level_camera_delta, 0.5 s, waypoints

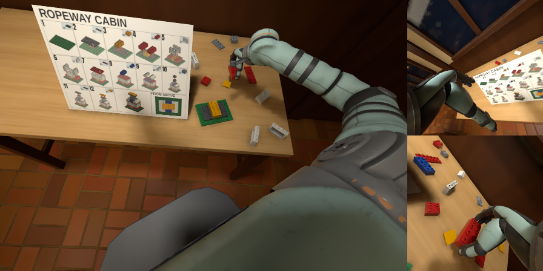R 169 495 514, 0 100 0, -16 0 99, 58, tips 13 4 104, 18 75 106, 4 75 105. L -190 101 252, 0 100 0, 49 0 -87, 81, tips 13 10 103, 18 -89 104, 3 -90 105. Base. Head -30 55. Camera 1280, 9 90 42, 100 -10 0

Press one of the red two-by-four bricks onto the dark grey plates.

R475510394499488500485t499517499i500489500m500492499 L500500500500500500500 B500500500 E501500
